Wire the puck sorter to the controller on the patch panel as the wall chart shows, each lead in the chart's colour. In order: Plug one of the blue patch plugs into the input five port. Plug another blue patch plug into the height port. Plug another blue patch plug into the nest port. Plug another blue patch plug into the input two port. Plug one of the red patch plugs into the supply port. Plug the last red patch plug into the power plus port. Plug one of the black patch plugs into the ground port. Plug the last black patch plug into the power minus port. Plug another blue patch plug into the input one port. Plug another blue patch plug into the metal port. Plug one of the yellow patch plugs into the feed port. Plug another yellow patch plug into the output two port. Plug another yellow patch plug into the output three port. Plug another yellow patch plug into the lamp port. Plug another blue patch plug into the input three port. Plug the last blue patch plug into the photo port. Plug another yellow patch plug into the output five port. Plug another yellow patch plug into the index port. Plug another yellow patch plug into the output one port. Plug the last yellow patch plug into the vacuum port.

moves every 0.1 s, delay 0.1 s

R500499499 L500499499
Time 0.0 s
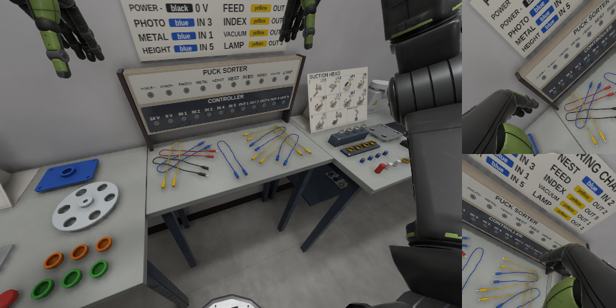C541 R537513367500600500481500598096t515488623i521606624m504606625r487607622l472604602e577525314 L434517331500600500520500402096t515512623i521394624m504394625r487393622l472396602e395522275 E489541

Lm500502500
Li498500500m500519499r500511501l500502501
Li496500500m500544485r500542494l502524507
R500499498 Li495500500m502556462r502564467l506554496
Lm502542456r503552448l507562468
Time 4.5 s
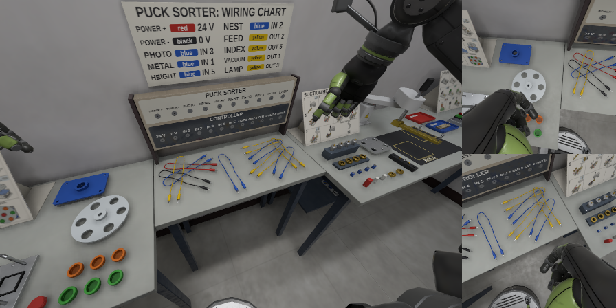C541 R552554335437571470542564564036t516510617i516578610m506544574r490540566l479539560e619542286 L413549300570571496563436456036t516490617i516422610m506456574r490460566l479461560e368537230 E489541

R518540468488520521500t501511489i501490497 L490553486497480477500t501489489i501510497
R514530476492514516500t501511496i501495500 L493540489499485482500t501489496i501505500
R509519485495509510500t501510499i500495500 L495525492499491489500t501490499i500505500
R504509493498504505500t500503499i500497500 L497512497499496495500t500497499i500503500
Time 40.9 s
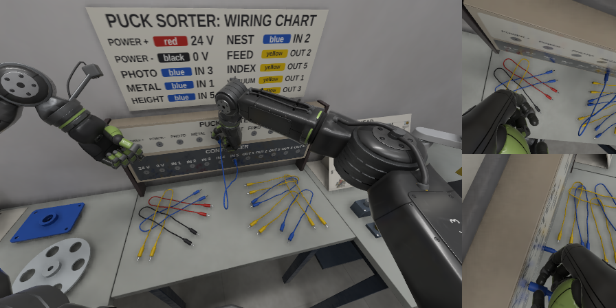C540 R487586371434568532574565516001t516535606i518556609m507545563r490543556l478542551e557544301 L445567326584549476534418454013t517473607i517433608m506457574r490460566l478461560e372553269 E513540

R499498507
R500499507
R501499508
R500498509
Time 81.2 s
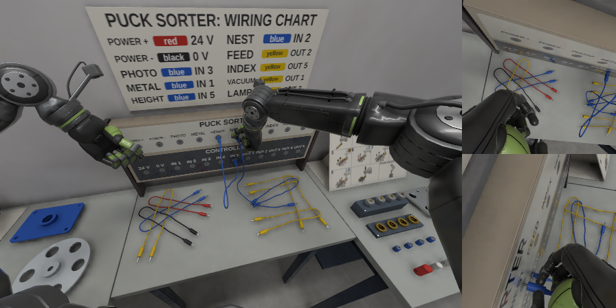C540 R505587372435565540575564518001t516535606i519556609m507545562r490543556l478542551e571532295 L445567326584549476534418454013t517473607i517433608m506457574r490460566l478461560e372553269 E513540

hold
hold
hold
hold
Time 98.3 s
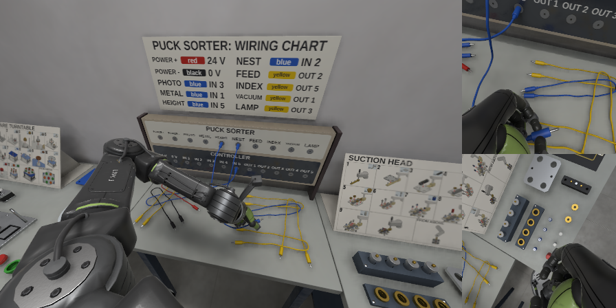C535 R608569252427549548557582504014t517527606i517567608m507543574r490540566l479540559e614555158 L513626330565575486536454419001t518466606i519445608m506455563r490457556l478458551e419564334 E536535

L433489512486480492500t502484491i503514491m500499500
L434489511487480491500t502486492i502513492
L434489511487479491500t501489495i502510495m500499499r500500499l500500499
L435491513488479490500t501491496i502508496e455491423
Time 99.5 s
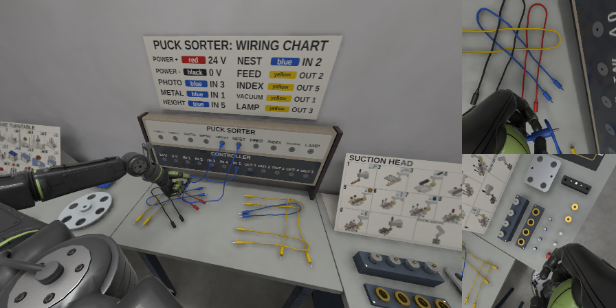C535 R608569252427549548557582504014t517527606i517567608m507543574r490540566l479540559e614555158 L459617376589530536535406493000t517466607i519445608m506455563r490457556l478458551e384558294 E536535

L509501536t503481489i504517488
L510501526
L507501517t502483490i503516489
L504501509t501487493i502512493m500499499r499499499l500500499
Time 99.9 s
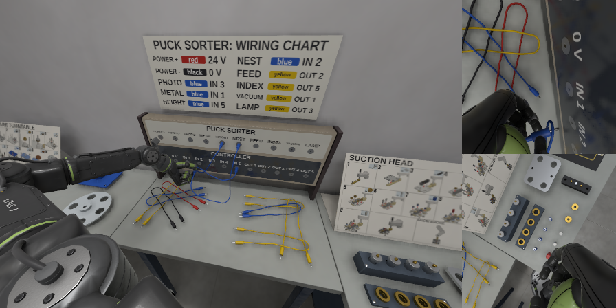C535 R608569252427549548557582504014t517527606i517567608m507543574r490540566l479540559e614555158 L463618387588529537534406494000t517466607i519445608m506455563r490457556l478458551e389559305 E536535

L502500503t501491495i502509495
L500499500500499500500
hold
Lm500500501
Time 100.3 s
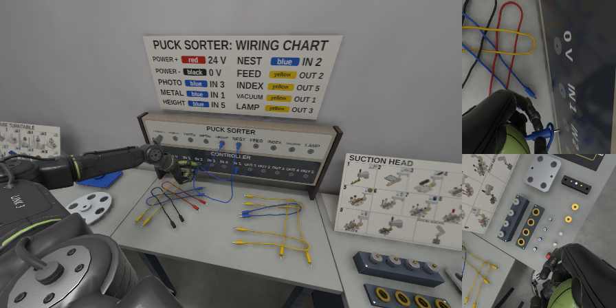C535 R608569252427549548557582504014t517527606i517567608m507543574r490540566l479540559e614555159 L463618387588529538534406494002t517466607i521445609m506454562r489456555l478458550e390559306 E536535

hold
hold
hold
hold
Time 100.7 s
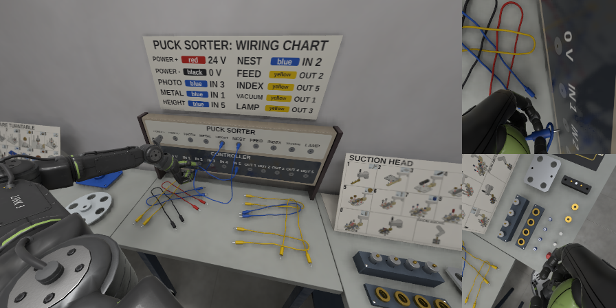C535 R608569252427549548557582504014t517527606i517567608m507543574r490540566l479540559e614555159 L463618387588529538534406494002t517466607i521445609m506454563r489456555l478458550e390559306 E536535

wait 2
L501501501
L502504503
L502504505
L502502506
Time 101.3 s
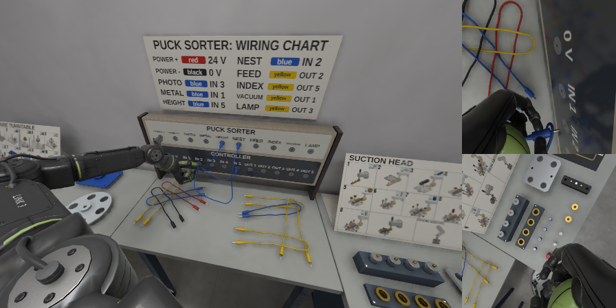C535 R608569252427549548557582504014t517527606i517567608m507543574r490540566l479540559e614555159 L464619388588529538534406494002t517466607i521445609m506454563r489456555l478458550e391559308 E536535

L501500505
L501499505
L500497504499500500500t503490495l500500501
L499495503497499500500t501490495
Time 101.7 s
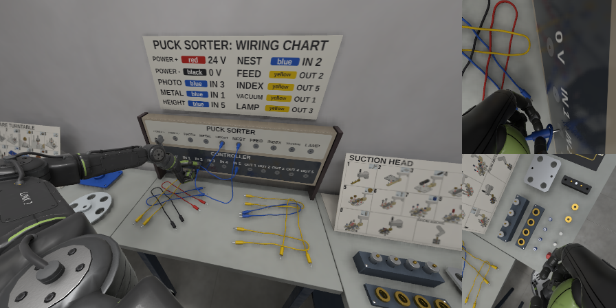C535 R608569252427549548557582504014t517527606i517567608m507543574r490540566l479540559e614555159 L464620391588529538534406494002t517466607i521445609m506454563r489456555l478458550e392559309 E536535

L498494504497498501500t502489494i500510494r500501500
L499494505498499501500t502487493i501512493
L500495504499499500500t503486492i502513492
Lt503484491i503515490
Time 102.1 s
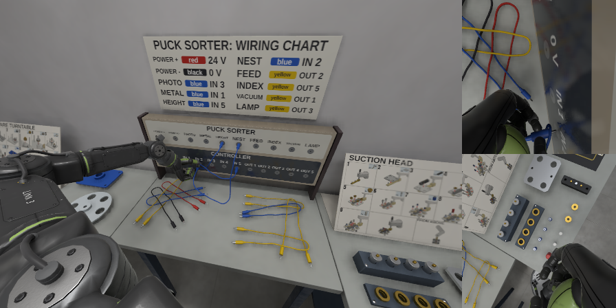C535 R608569252427549548557582504014t517527606i517567608m507543574r490540566l479540559e614555159 L464618392587532538535406499001t517466607i519445608m506454563r489457556l478458551e393559311 E536535

Lt503482490i504516489
Lt503481489i504517488
hold
hold
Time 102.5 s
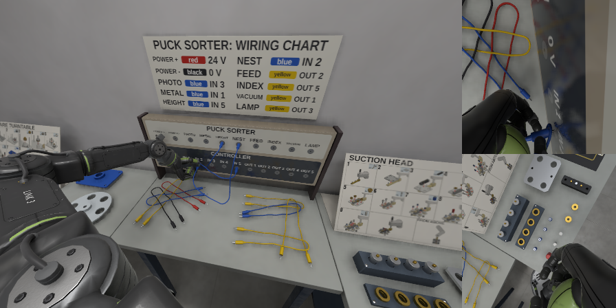C535 R608569252427549548557582504014t517527606i517567608m507543574r490540566l479540559e614555159 L464618392587532538534406499001t517466607i519445609m506454563r489457556l478458551e393559310 E536535

L500499503502501500500
L501500506504502499500
L501499508504501499500
L501498510
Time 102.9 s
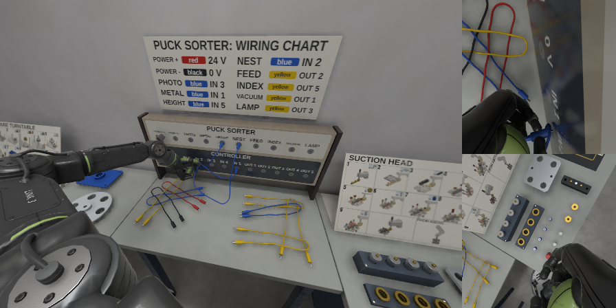C535 R608569252427549548557582505014t517527606i517567608m507543574r490540566l479540559e614555159 L464618393588530538534406495001t516465606i519445608m506454563r489457556l478458551e394559312 E536535

L501499511
L501500511
L502500511
L503500511
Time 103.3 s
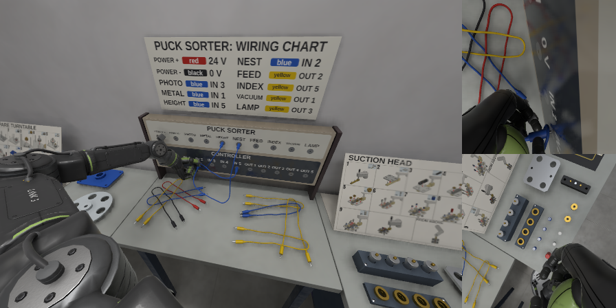C535 R608569253427549548557582505014t517527606i517567608m507543574r490540566l479540559e614555160 L464619395588530538534406495001t514465606i519445608m506454563r489457556l478458551e394559313 E536535

L503499512
L502498512
L502499512
L502500511
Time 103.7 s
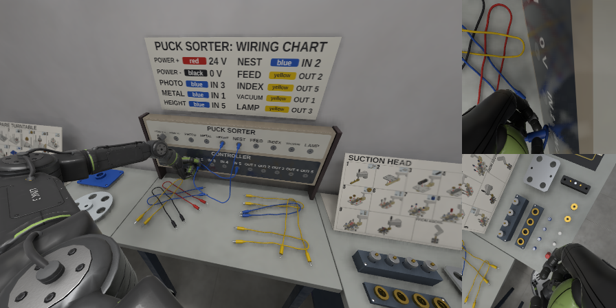C534 R608569253427549548557582505014t517527606i517567608m507543574r490540566l479540559e615555161 L464619396587530538534406495000t513465605i519445608m506454563r489457556l478458551e395559314 E536535

L501500506
L500500502
L501500501
L501499502
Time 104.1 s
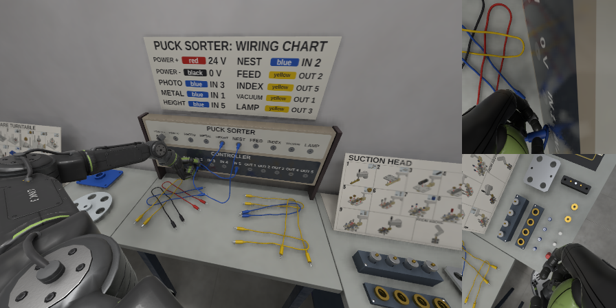C535 R608569252427549548557582504014t517527606i517567608m507543574r490540566l479540559e615555159 L464619394587530538534406495000t513465606i519445608m506454563r489457556l478458551e394559312 E536535

hold
hold
L502501505503501499500
L503501507506502499500
L503500509
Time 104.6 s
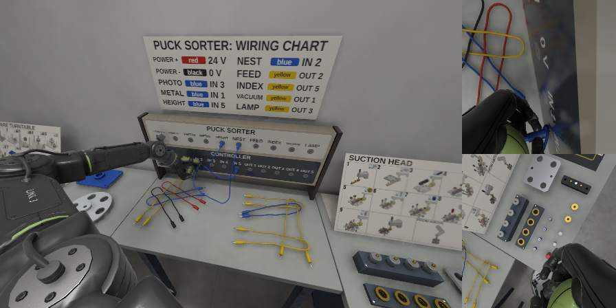C535 R608569252427549548557582505014t517527606i517567608m507543574r490540566l479540559e615555160 L464619395588528538533406491001t514465606i519445608m506454563r489457556l478458551e394559312 E536535

L503499512
L502501513
L502502514
L503502514
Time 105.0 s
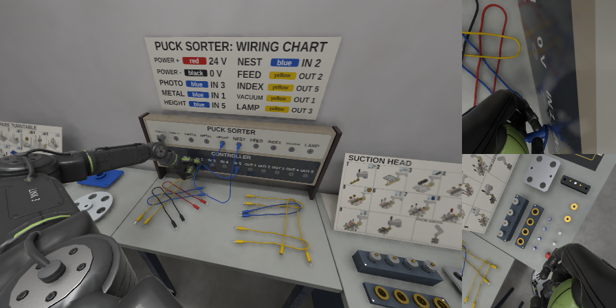C534 R608569253427549548557582505014t517527606i517567608m507543574r490540566l479540559e615555161 L464619396588527538533406490000t513465605i519445608m506454563r489457556l478458551e395559314 E536535

L504502514
L504501514
L502500515
L501501516
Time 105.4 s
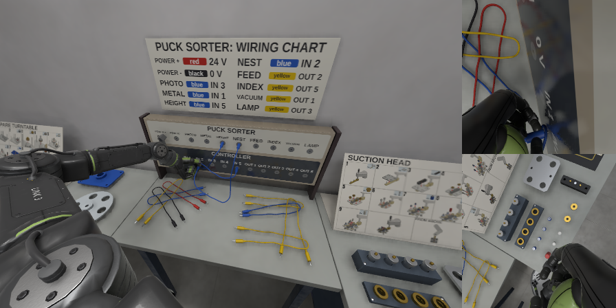C534 R608569253427549548557582505014t517527606i517567608m507543574r490540566l479540559e615555162 L465619397588528538533406491000t512465605i519445608m506454563r489457556l478458551e395559315 E536535

L501503516
L503503513
L504503513
L504503514
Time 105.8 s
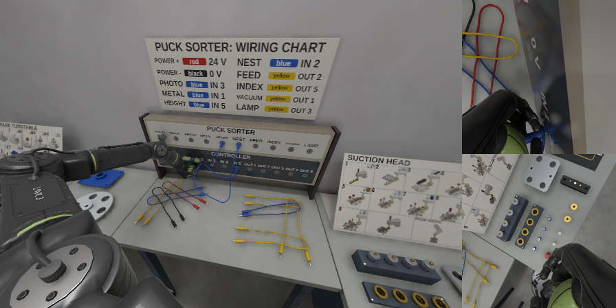C534 R608569254427548548557582505014t517527606i517567608m507543574r490540566l479540559e615555162 L465619398588528538533406490000t512465605i519445608m506454563r489457556l478458551e396559316 E536535

L503503513
L501503509
L501503504
L501503503501501499500
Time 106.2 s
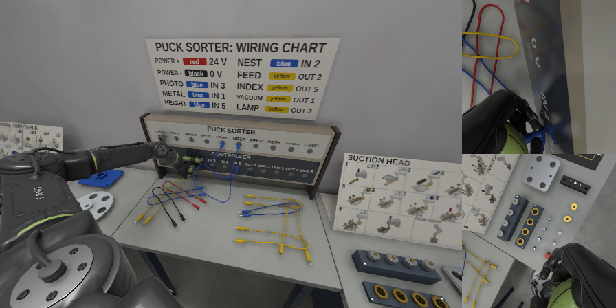C534 R608569254427549548557582505014t517527606i517567608m507543574r490540566l479540559e615555162 L465619398588527539533406490000t512465605i519445608m506454563r489457556l478458551e395559315 E536535

hold
hold
hold
L500502502
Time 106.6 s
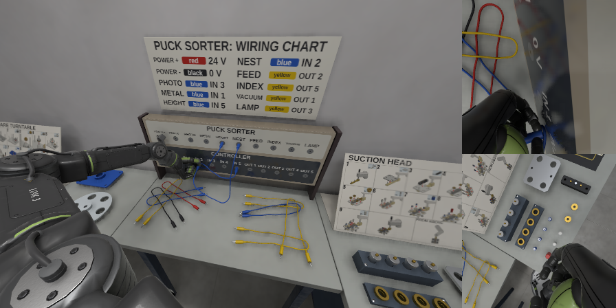C535 R608569253427549548557582505014t517527606i517567608m507543574r490540566l479540559e615555160 L464619396589527538533406490000t513465605i519445608m506454563r489457556l478458551e394559313 E536535

L499501500
L498501498
L498502496
L499502495
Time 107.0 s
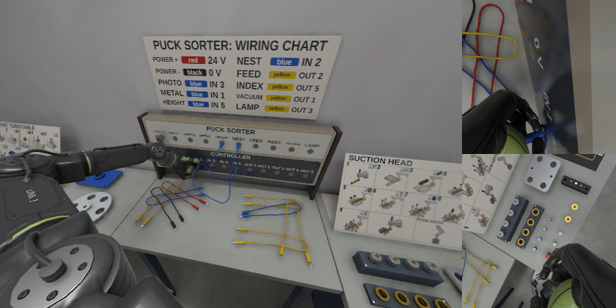C535 R608569252427549548557582504014t517527606i517567608m507543574r490540566l479540559e614555159 L464618395589526538532406489001t514465606i519445608m506454563r489457556l478458551e393559311 E536535

L499501493
L499501491
L499500490
L498500489
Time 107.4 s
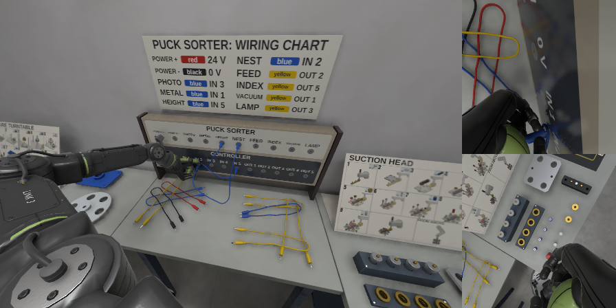C535 R608569252427549548557582504014t517527606i517567608m507543574r490540566l479540559e614555158 L464618393589526538532406489001t517466606i519445609m506454563r489457556l478458551e392559309 E536535

L498501489
Lt503483490i504516489
Lt503487494i503512493m500500499r500499499l501500499
Lt502491496i502509495
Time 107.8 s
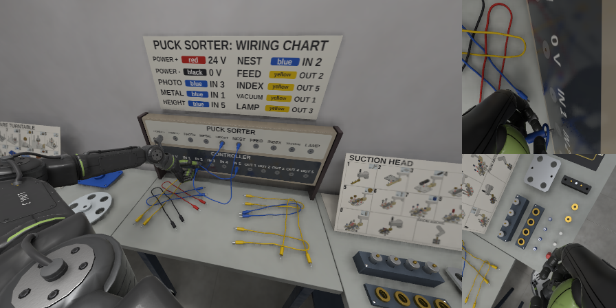C535 R608569252427549548557582504014t517527606i517567608m507543574r490540566l479540559e614555159 L463619391589526538532406489001t516465606i519445609m506454563r490457556l478458551e392558308 E536535

hold
hold
Lm500500501l500500501
hold
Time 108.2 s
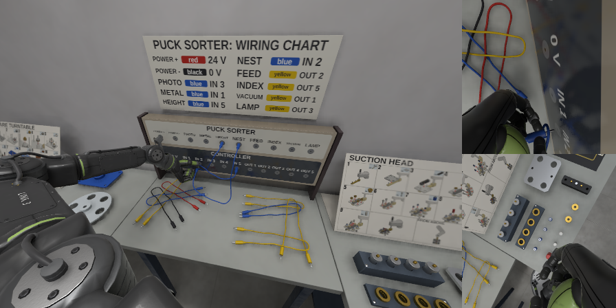C535 R608569252427549548557582504014t517527606i517567608m507543574r490540566l479540559e614555158 L463619391589526538532406489001t516466606i520445609m506454562r490456555l478458550e392558308 E536535

L501499499
L501499499
hold
hold
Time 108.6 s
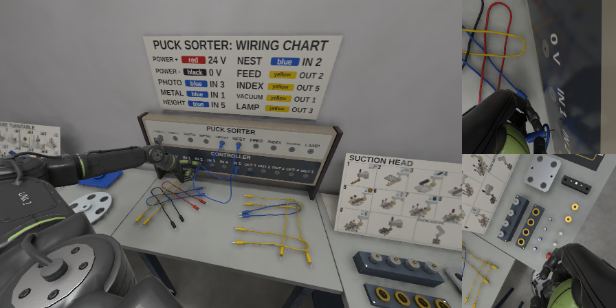C535 R608569252427549548557582504014t517527606i517567608m507543574r490540566l479540559e614555159 L464619391589526538532406489001t516466606i520445609m506454563r490456555l478458551e392558308 E536535

L498498493500502500500
L495498485500505500500
Re500499500 L492498476500508500500e490503483
L490498471500511501500e488503479
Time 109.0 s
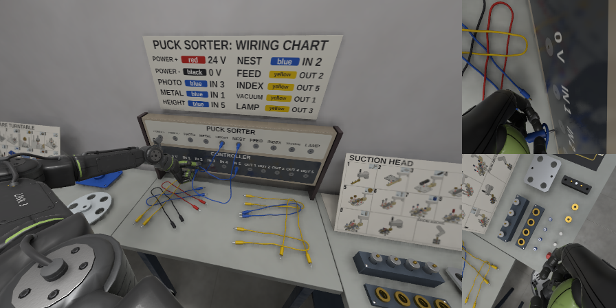C535 R608569252427549548557582504014t517527606i517567608m507543574r490540566l479540559e614555158 L462619387590527534532406488001t516466606i520445609m506454563r490456555l478458551e389559304 E536535

L490497472498516501500e491503483
L490498474495520502500
L491497477494523503500t502490495i501510494r500500501
L491497478494526504500t503488494i502512492
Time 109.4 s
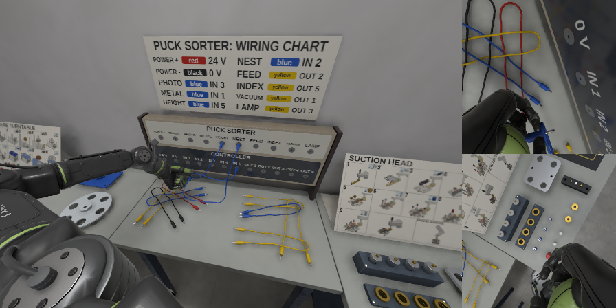C535 R608569252427549548557582504014t517527606i517567608m507543574r490540566l479540559e614555159 L458618374595530510531406484001t516466606i520445609m506454563r490456555l478458551e387560300 E536535

L490498479494527504500t503486493i502513491
L490498480495526504500t503484491i503515490
L492498484496521504500t504483490i504516489
L494498488497515504500t504481489i504518488
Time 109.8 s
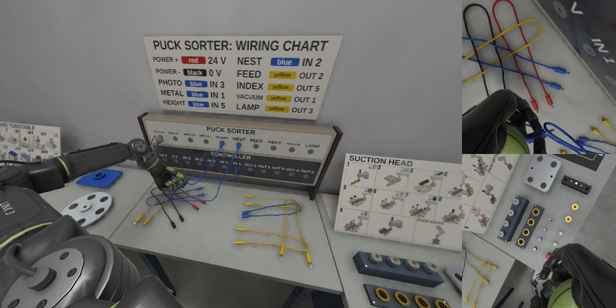C535 R608569252427549548557582504014t517527606i517567608m507543574r490540566l479540559e614555158 L454618364590534472530407480001t516465606i519445609m506454563r490456556l478458551e389559304 E536535

L496499493498508502500t503483490i503516489
Lt503487494i503512493m500500499r500500499
Lt502491496i502509495
hold
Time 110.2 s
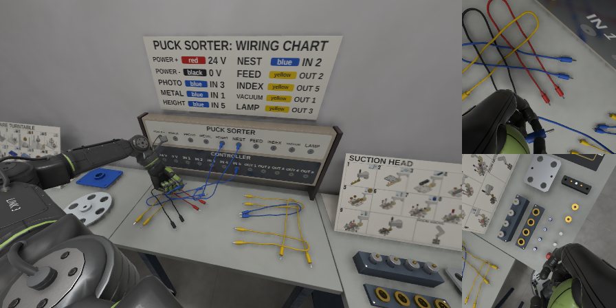C535 R608569252427549548557582504014t517527606i517567608m507543574r490540566l479540559e614555158 L453618361585535462530407480001t516465606i519445609m506454562r490457556l478458551e390559305 E536535

hold
Lm500500501
hold
hold
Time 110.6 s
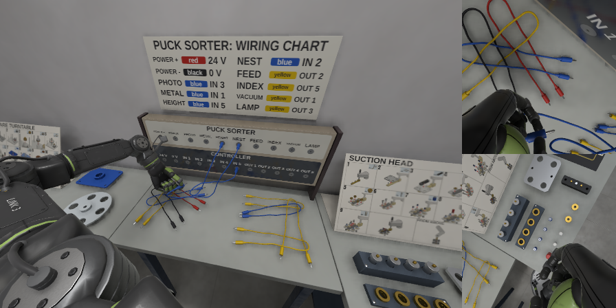C535 R608569252427549548557582504014t517527606i517567608m507543574r490540566l479540559e614555158 L453618361585536462530407480001t516466607i520445609m506454562r490457555l478458551e390559305 E536535

hold
hold
hold
hold
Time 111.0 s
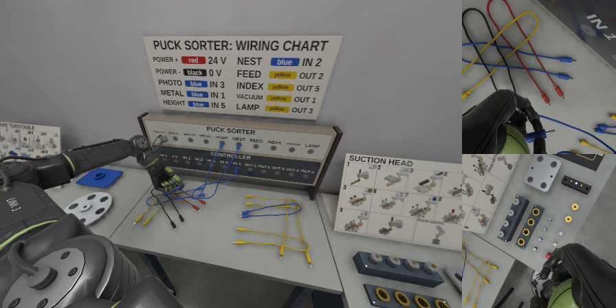C535 R608569252427549548557582504014t517527606i517567608m507543574r490540566l479540559e614555158 L453618361586536462530407480001t516466607i520445609m506454563r490457555l478458551e390559305 E536535

hold
hold
hold
hold
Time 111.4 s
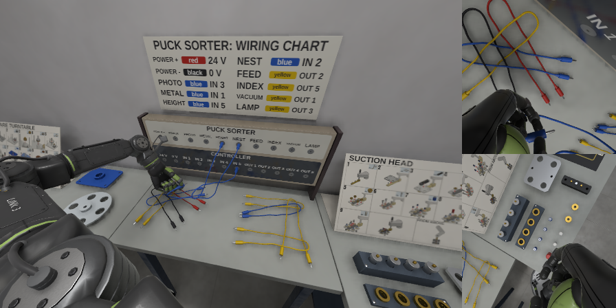C535 R608569252427549548557582504014t517527606i517567608m507543574r490540566l479540559e614555158 L453618361586536462530407480001t516466607i520445609m506454563r490457555l478458551e390559305 E536535

L502499503503494501500
L504499507505487502500
L507498513508478503500
L508498518511471504500e492501483
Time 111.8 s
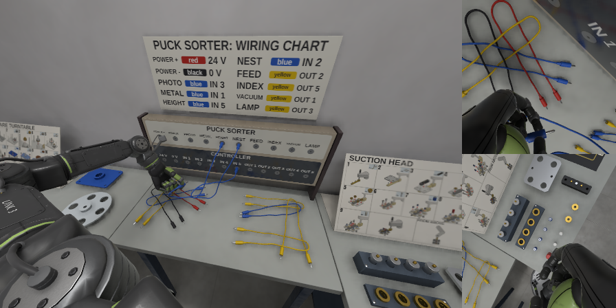C535 R608569252427549548557582504014t517527606i517567608m507543574r490540566l479540559e614555158 L454618364589539475534408479001t516466607i520445609m506454563r490457555l478458551e388559301 E536535

L509497520512467506500t503489495i501510494e493501486
L510497520511467506500t503487493i501512492e497499494
L511499520509471506500t503485492i501514491
L512500523506477505500t503488494i499511493m500500499
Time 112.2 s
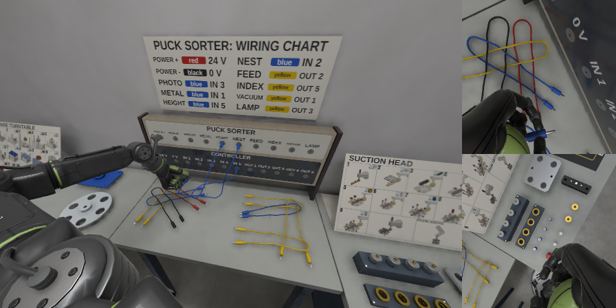C535 R608569252427549548557582504014t517527606i517567608m507543574r490540566l479540559e614555159 L458618375585547524551415484001t516466607i521445609m506454563r490457555l478458551e387559299 E536535

L511502525504486503500t503489495i500510494
L510503526t503490495
L507502520500498501500
L505501513i501509494m500501501
